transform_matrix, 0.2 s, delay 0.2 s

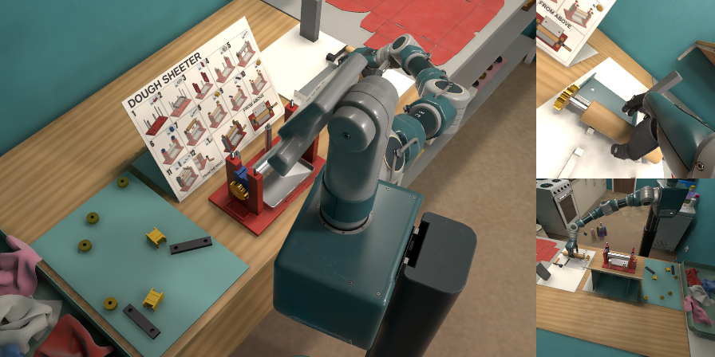R 246 -772 53, 17 -5 -98, 95 -27 17, 64, tips 15 7 125, 24 86 125, 7 87 126, -10 41 66, -21 39 60. Base. Camera -39 460 1220, 25 -55 -80, -91 -41 0
matrix: 0.278 0.946 0.168 0.246 0.960 -0.274 -0.048 -0.772 0.001 0.174 -0.985 0.053; gripper: 0.064; thumb: 0.015 0.007 0.125; index: 0.024 0.086 0.125; middle: 0.007 0.087 0.126; ring: -0.010 0.041 0.066; little: -0.021 0.039 0.060
base: 0.000 0.000 0.000

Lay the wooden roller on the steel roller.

matrix: 0.279 0.946 0.167 0.247 0.960 -0.274 -0.048 -0.774 0.000 0.174 -0.985 0.043; gripper: 0.065; middle: 0.007 0.086 0.126
